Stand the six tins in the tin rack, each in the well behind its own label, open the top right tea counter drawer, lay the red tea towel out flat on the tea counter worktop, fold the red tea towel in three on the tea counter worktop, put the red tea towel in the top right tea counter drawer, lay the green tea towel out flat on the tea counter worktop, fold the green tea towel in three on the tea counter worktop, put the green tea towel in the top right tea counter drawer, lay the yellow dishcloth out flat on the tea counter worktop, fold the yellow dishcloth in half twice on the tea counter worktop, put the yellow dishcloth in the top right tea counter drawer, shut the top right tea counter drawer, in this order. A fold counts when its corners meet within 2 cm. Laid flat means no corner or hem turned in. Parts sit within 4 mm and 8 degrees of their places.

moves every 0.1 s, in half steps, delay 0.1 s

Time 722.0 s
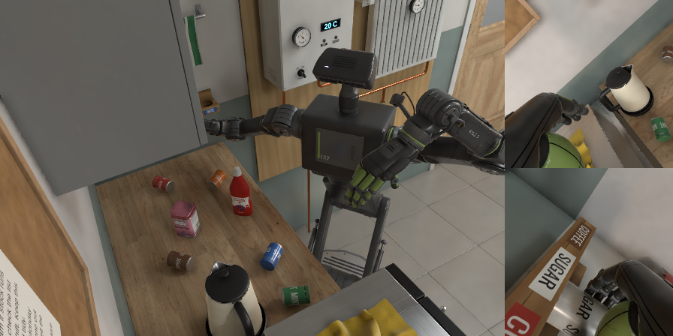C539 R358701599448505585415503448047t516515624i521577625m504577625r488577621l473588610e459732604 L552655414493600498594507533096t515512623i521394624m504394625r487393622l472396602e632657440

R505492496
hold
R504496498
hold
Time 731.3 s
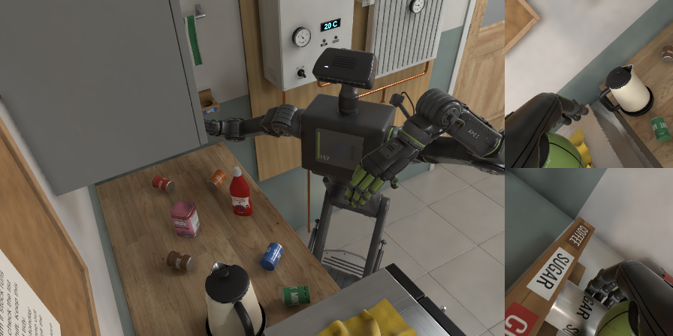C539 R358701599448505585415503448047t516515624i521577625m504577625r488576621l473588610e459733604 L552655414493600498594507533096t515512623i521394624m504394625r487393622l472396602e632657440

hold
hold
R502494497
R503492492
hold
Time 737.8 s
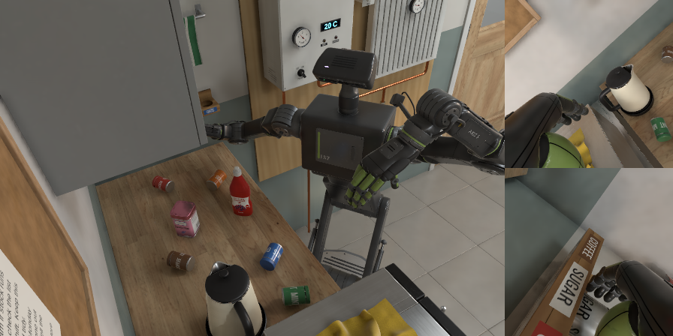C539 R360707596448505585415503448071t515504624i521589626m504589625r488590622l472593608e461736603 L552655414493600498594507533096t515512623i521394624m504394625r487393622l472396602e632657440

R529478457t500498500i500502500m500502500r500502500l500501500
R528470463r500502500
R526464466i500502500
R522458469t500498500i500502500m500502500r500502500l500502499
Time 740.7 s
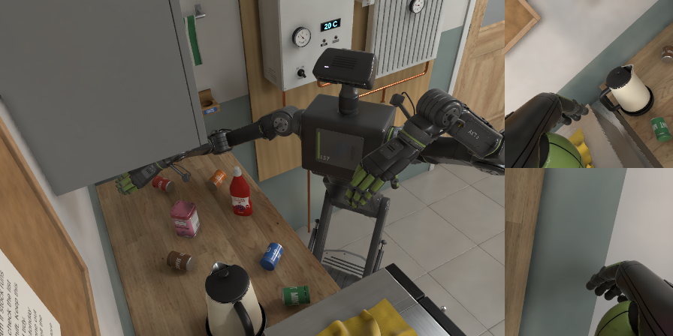C539 R370728512427559536456500410077t515501624i521593626m504593625r487594622l473592608e443729577 L552655414493600498594507533096t515512623i521394624m504394625r487393622l472396602e632657440

R554522387483476475500e482480461
R560518393484476473500e482476461
R562516400486478473500e484474462
R562512412488482474500e485470464
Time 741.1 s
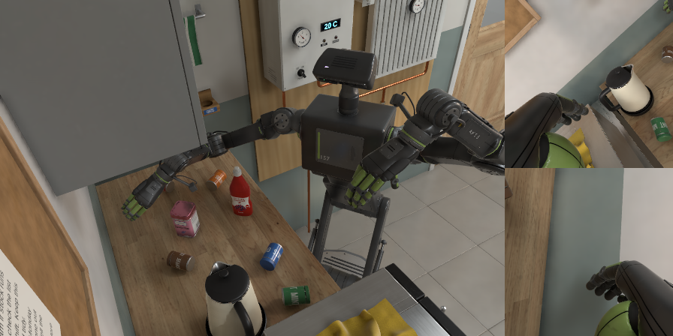C539 R381735488436575517472497404077t515501624i521593626m504593625r487594622l473592608e439724568 L552655414493600498594507533096t515512623i521394624m504394625r487393622l472396602e633657440

R564510420490484475500e485466467
R562508430493486474500e486464470
R559504440494488475500e487464471
R554504451494492475500e488462474
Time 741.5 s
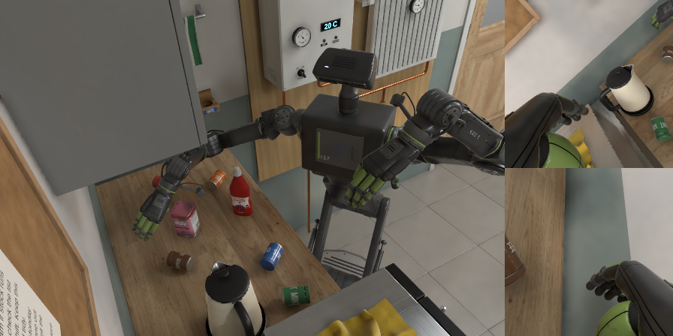C539 R395738470450587506481496402077t515501624i521593626m504593625r487594622l473592608e436717561 L552655414493600498594507533096t515512623i521394624m504394625r487393622l472396602e633657440

R549502460497494475500e490460478
R542500470499498476500e491456480
R536496476498500477500e493458481
R529496483499504478500e495464485
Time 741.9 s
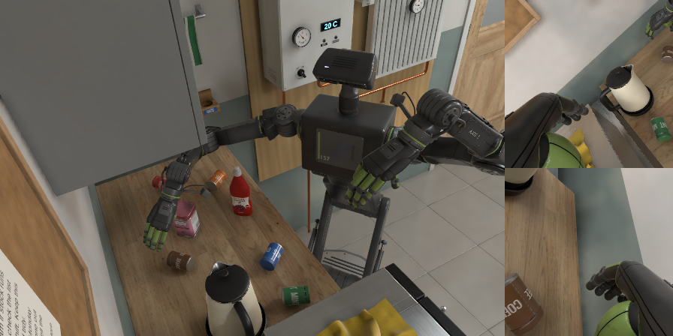C539 R405739462467594503483498401077t515501624i521593626m504593625r487594622l473592608e434708557 L552655414493600498594507533096t515512623i521394624m504394625r487393622l472396602e633657440

R525496490501506479500e496460488
R520494494500506481500e496460491
R515492498501508484500e498462496
R511492502501510484500e497464493
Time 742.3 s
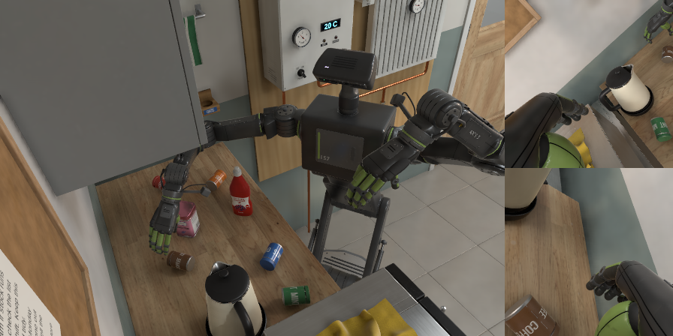C539 R410739459481598505479501402077t515501624i521593626m504593625r487594622l473592608e433699555 L552655414493600498594507533096t515512623i521394624m504394625r487393622l472396602e633657440

R507492504501510484500e498470496
R503490507500510486500e499472497 Le500496500
R500490507500512488500e501472498
R499492509501512491500e501476498
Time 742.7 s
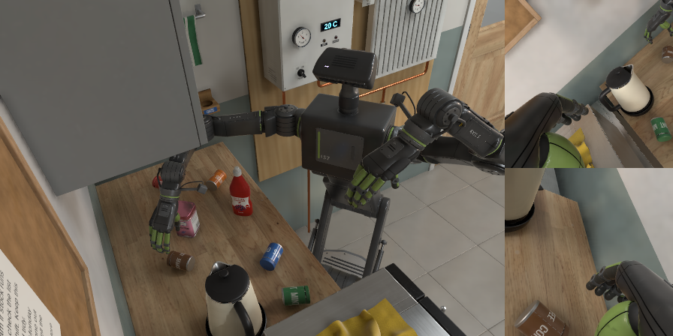C539 R411738460493600506471504404077t515501624i521593626m504593625r487594622l473592608e433693555 L552655414493600498594507533096t515512623i521394624m504394625r487393622l472396602e633657441

R500490507501510491500e502478501
R499490506501508491500e502480497
R499490506500508493500e501486498
R499494506499506494500e502488501
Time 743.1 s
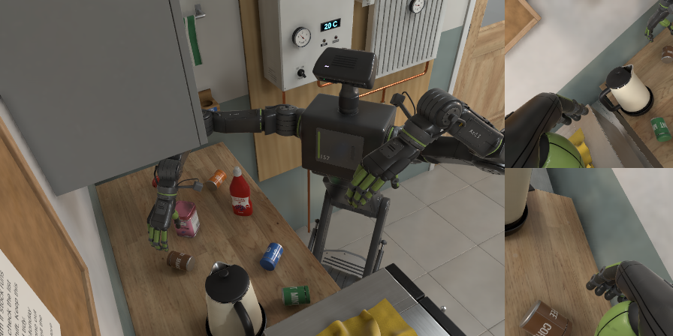C539 R411737462500600507465507407077t515501624i521593626m504593625r487594622l473592608e433689556 L552655414493600498594507533096t515512623i521394624m504394625r487393622l472396602e633657441

R499494506499506497500
R500496504499504497500
hold
hold
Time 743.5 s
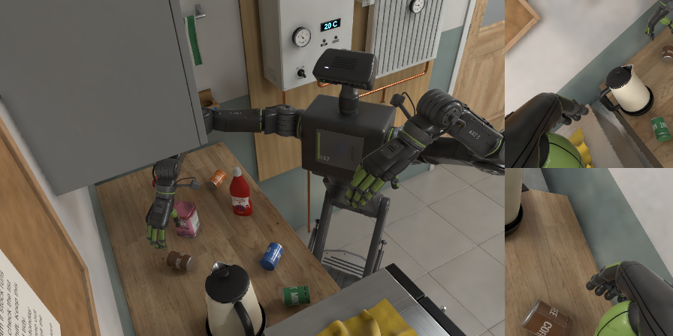C539 R410736462503600506461507408077t515501624i521593626m504593625r487594622l473592608e433687556 L552655414493600498594507533096t515512623i521394624m504394625r487393622l472396602e633657441

hold
R504532500
R504570500
R503588502502498501500
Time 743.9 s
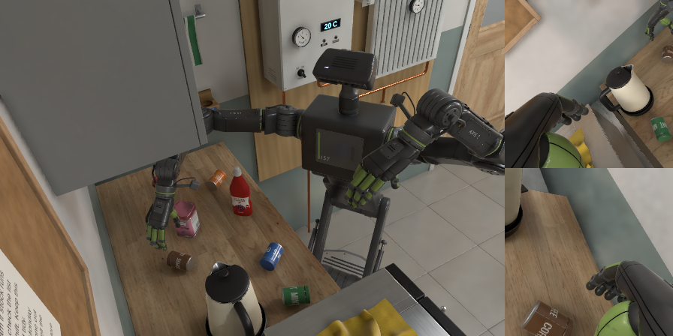C539 R411741462503600506461507408077t515501624i521593626m504593625r487594622l473592608e433690556 L552655414493600498594507533096t515512623i521394624m504394625r487393622l472396602e633657441

R503580499e500520493
R503548499
hold
R503498502
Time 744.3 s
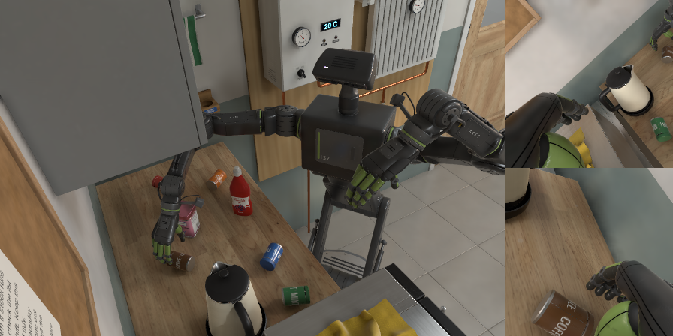C539 R410755462503600507462507408077t515501624i521593626m504593625r487594622l473592608e433693555 L552655414493600498594507533096t515512623i521394624m504394625r487393622l472396602e633657441

hold
R502500504i500501500
R501520503i500500499
R502542501i500501500r500499500l500502499
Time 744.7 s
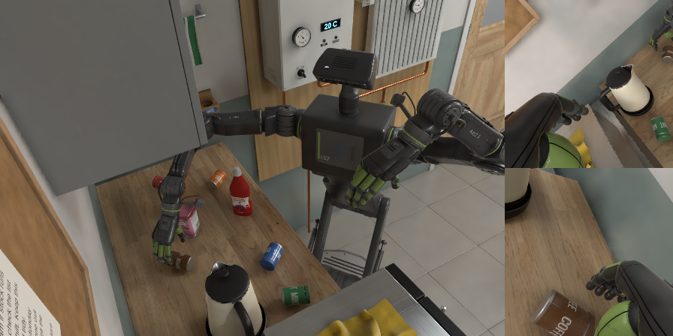C539 R411755462502600507462507408078t515501624i521593626m504593625r487594622l473592608e433694555 L552655414493600498594507533096t515512623i521394624m504394625r487393622l472396602e633657441

R502554501498498499500t500506500i500499500m500498500
R502550501t500501500m500499500
R502528501l499503499
hold
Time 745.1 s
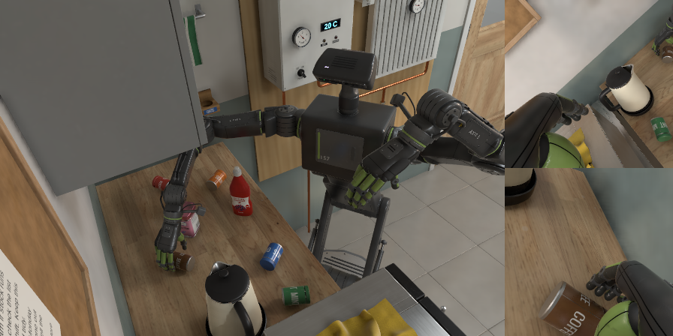C539 R411766462503600507463507407074t515503625i521592626m504592625r487593622l473591609e433697554 L552655414493600498594507533096t515512623i521394624m504394625r487393622l472396602e633657441

R503498502
Rt500504500i500496500m500495500r500495500l500495501
Rl500495501
Rt500504500i500496500m500495500r500495500l500494501
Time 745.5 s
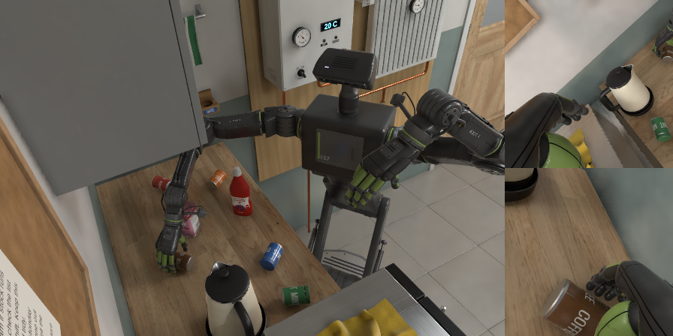C539 R411767462503600506463507407071t515504625i521590626m504589625r487590622l473589609e433697554 L552655414493600498594507533096t515512623i521394624m504394625r487393622l472396602e633657441

Rt500504500i500496500m500495500r500495500l499499499
R502496501t500504500i500496500m500495500r500495500l499501499
Rt500504500i500496500m500495500r500495500l499503498
Rt500504500i500495500m500495500r500495500l499504498
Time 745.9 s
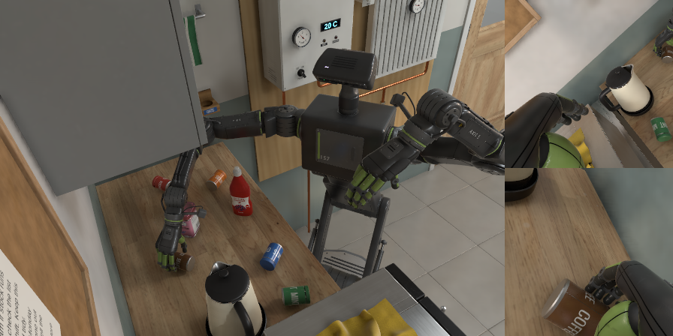C539 R411767462503600506463507407061t515509625i521585626m504583625r488584622l473582611e433697554 L552655414493600498594507533096t515512623i521394624m504394625r487393622l472396602e633657441

Rt500504500m500495500r500495500l499504498
Rt500504500i500495500m500495500r500495500l499508498
Rt500504500i500495500m500495500r500495500
Rt500499500i500495500m500499500r500495500
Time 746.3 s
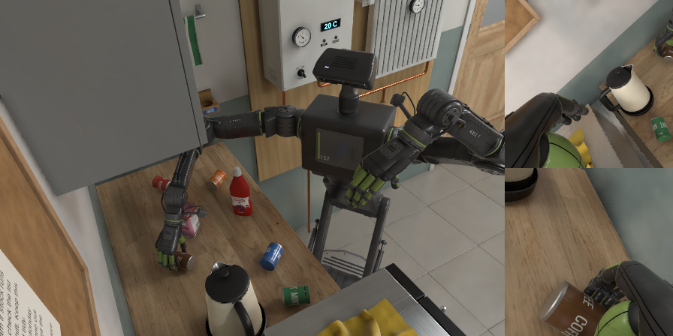C539 R411767462503600506463507407052t515512625i521579626m504578626r488578622l473586610e433697554 L552655414493600498594507533096t515512623i521394624m504394625r487393622l472396602e633657441

Ri500495500m500501500r500501500
Rt500506499i500498499m500498499r500499500
Rt501520498i500493499m500494499r500498500
Rt502531494i500487497m500491498r500496499l500499500
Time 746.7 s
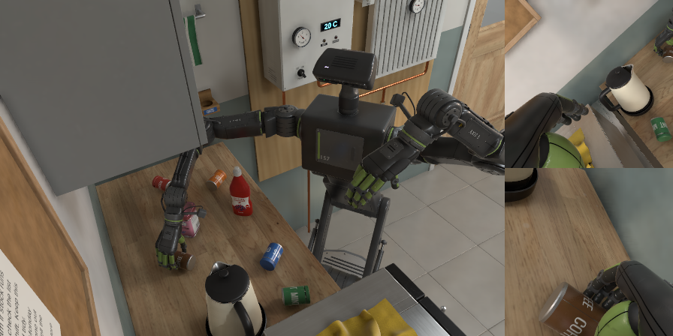C539 R411767462503600506463507407050t515512624i521576625m504577625r487577622l472590609e433697554 L552655414493600498594507533096t515512623i521394624m504394625r487393622l472396602e633657441

R502492501t502533493i500484497m500491498r500495499
R502466501t502533492i500482496m500489497l500499500
R502438501t501532492l500498501
R503424502e501470503
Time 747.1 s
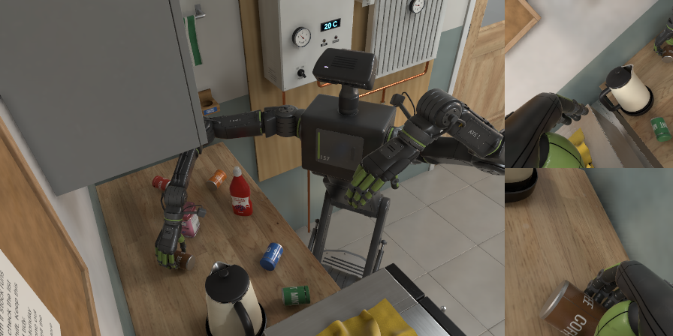C539 R410762462503600506463507407047t516514624i521576625m504576625r487576622l472589609e433696555 L552655414493600498594507533096t515512623i521394624m504394625r487393622l472396602e633657441

R503422502
R502422504l500501500
R500424507
R497424512
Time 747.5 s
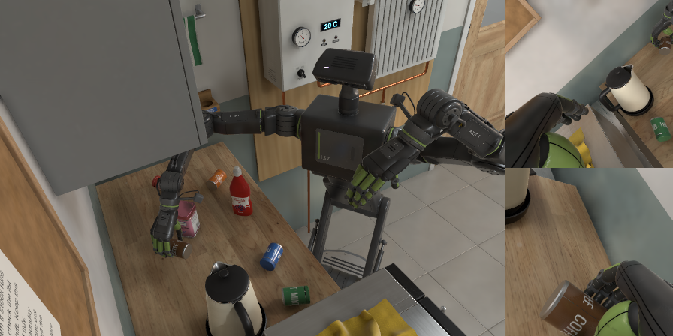C539 R410746463503600506463507407047t516514624i521576625m503576625r487576622l472587610e433690557 L552655414493600498594507533096t515512623i521394624m504394625r487393622l472396602e633657441

R498430515
R500456512
R502482504
hold
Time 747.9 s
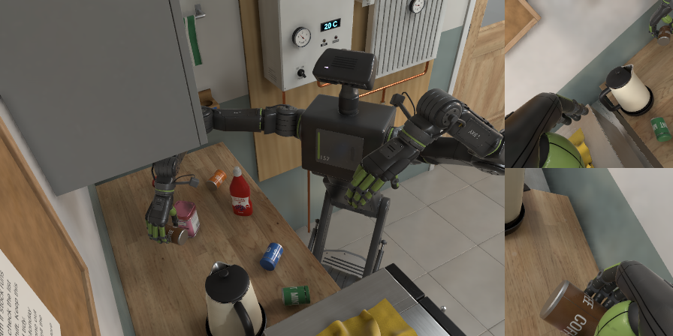C539 R410735465503600506463507407047t516514624i521576625m503576625r487576622l472588610e433688559 L552655414493600498594507533096t515512623i521394624m504394625r487393622l472396602e633657441

hold
Rt499532492m501489497r501495499
hold
R493490519505502508500
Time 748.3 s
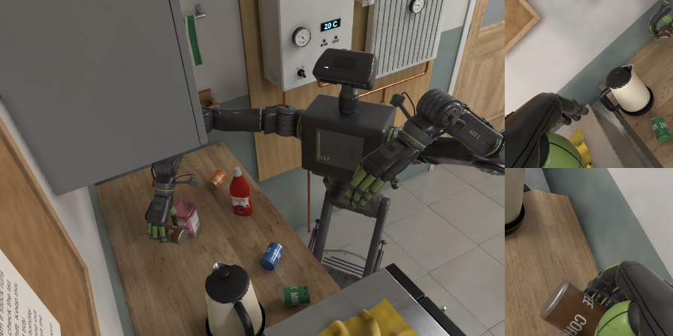C539 R410735465503600506463507407047t516514624i521576625m504576625r488576622l472588610e433688558 L552655414493600498594507533096t515512623i521394624m504394625r487393622l472396602e633657441

R472480549513506517500
R458474571518510523500
R456472578520510524500
R456470578521510527500e504486531
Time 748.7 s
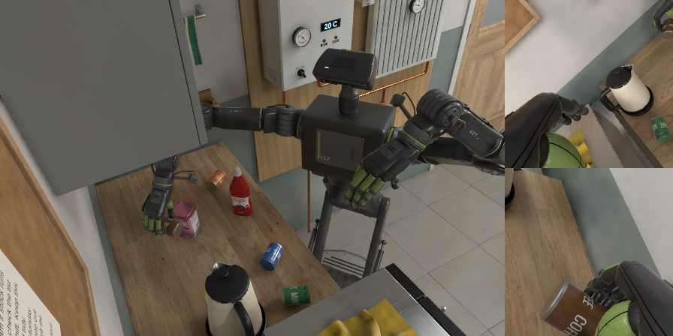C539 R403732476491598516457511410047t515514624i521576625m504576625r488576622l472588610e434687565 L552655414493600498594507533096t515512623i521394624m504394625r487393622l472396602e633657441

R457472577521510527500
R457472577521510527500
R457472577522510525500
R457472577524510526500
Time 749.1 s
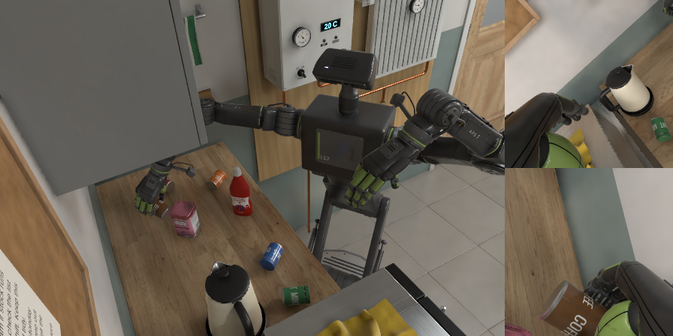C539 R392726493474591532448515416047t515514624i521576625m504576625r488576622l472588610e435686572 L552655414493600498594507533096t515512623i521394624m504394625r487393622l472396602e633657441

R458472578522510525500
R460470579522510525500
R460470579521510527500
R460468576521510527500
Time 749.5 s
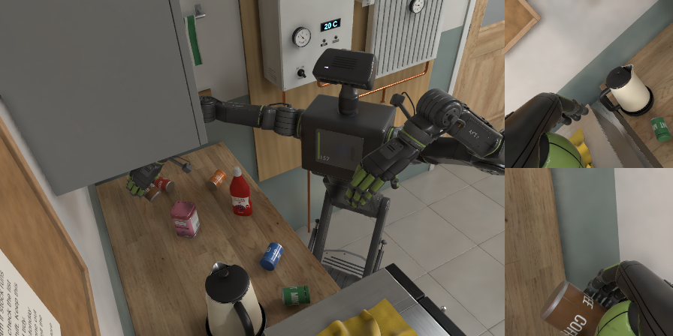C539 R382720511461578548439517422047t515514624i521576625m504576625r488576622l472588610e436688579 L552655414493600498594507533096t515512623i521394624m504394625r487393622l472396602e633657441

R460468576522510525500
R460464576522510525500
R460462576521510527500
R460462579521510527500
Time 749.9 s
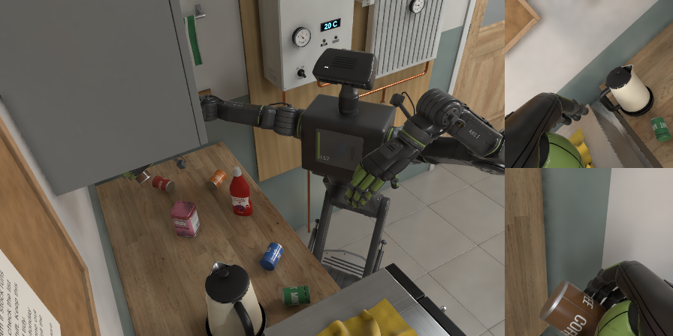C539 R372713528451561562431516430047t515514624i521576625m504576625r488576622l472588610e438691585 L552655414493600498594507533096t515512623i521394624m504394625r487393622l472396602e633657441

R460462579522510525500
R460462579522510525500
R460464579521508527500
R462468580521508527500
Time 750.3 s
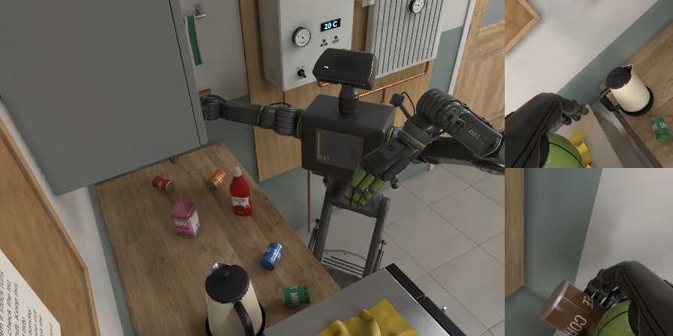C539 R362704545446540574423513437047t515514624i521576625m504576625r488576622l472588610e440694591 L552655414493600498594507533096t515512623i521394624m504394625r487393622l472396602e633657441

R464472581521510527500
R464478581521510527500
R464486584522510525500
R467492588520510524500
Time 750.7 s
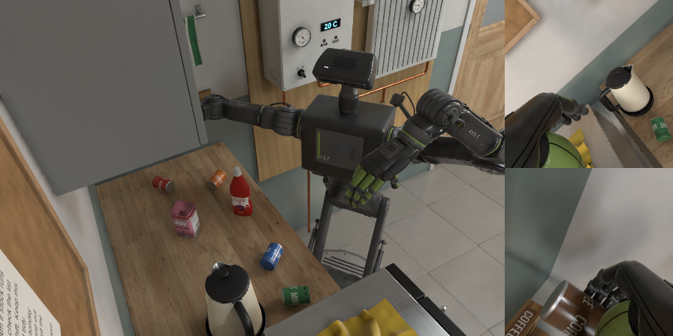C539 R353699563446517582417506444047t515514624i521576625m504576625r488576622l472588610e443698598 L552655414493600498594507533096t515512623i521394624m504394625r487393622l472396602e633657441

R467496588518508523500e518522528 Le498498499
R475496570514506518500
R490496534
hold
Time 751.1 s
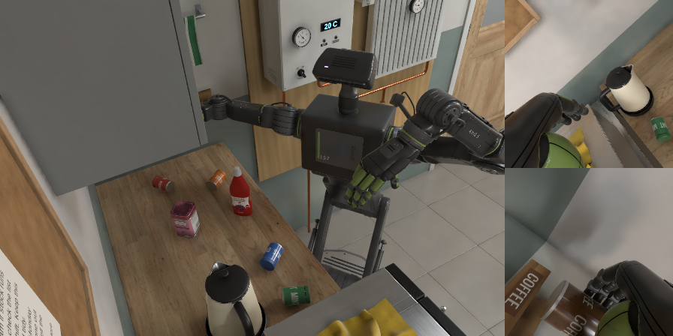C539 R347698579450500586414500450047t515514624i521576625m504576625r488576622l472588610e446701602 L552655414493600498594507533096t515512623i521394624m504394625r487393622l472396602e633657440

hold
hold
hold
R492500524501500498500
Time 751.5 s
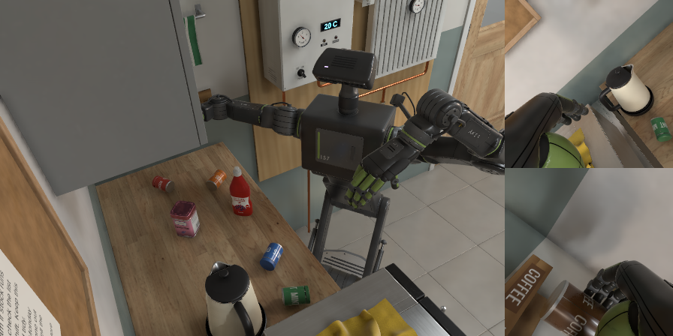C539 R347698579450500586414500450047t515514624i521576625m504576625r488576622l472588610e446701602 L552655414493600498594507533096t515512623i521394624m504394625r487393622l472396602e633657440

R481506545
R480512551499500497500
R484514544499500497500
R493508526
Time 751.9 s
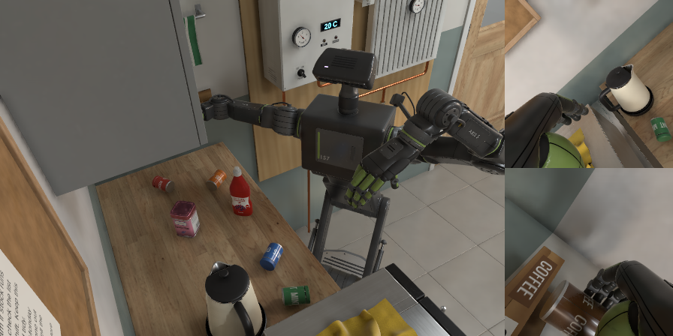C539 R343700587450500586414502450047t515514624i521576625m504576625r488576622l472588610e448702604 L552655414493600498594507533096t515512623i521394624m504394625r487393622l472396602e633657440

hold
hold
R504496500
hold
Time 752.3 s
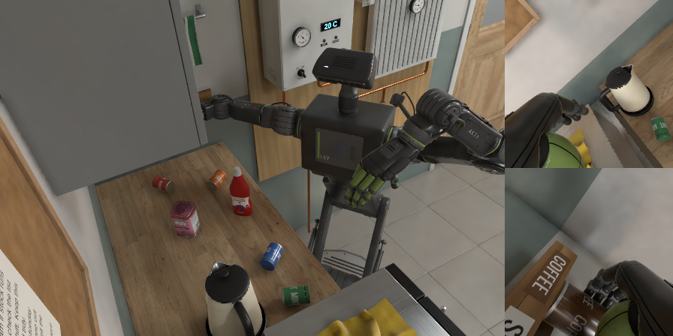C539 R342701589450500586414503450047t515514624i521576625m504576625r488576622l472588610e448702604 L552655414493600498594507533096t515512623i521394624m504394625r487393622l472396602e633657440

R503502502
R503506502
R504506500
R504506500
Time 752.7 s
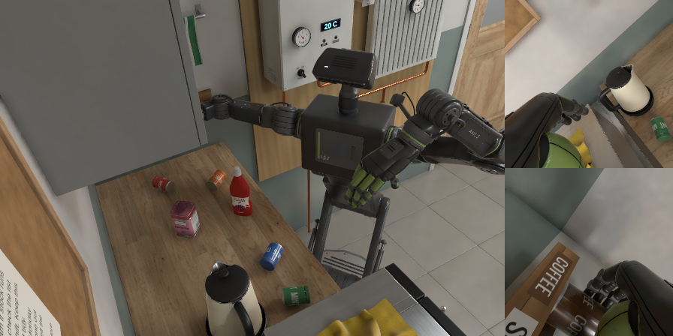C539 R342702590450501586414502450047t515514624i521576625m504576625r488576622l472588610e448702605 L552655414493600498594507533096t515512623i521394624m504394625r487393622l472396602e633657440

R504506500
R504506500
R504508500
R504508500
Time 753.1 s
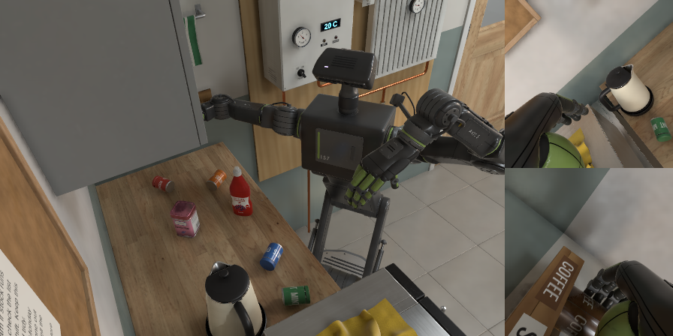C539 R342704589450500586414502450047t515514624i521576625m504576625r488576622l472588610e448702605 L552655414493600498594507533096t515512623i521394624m504394625r487393622l472396602e633657440

R502506501
R502506501
R504506500
R504506500
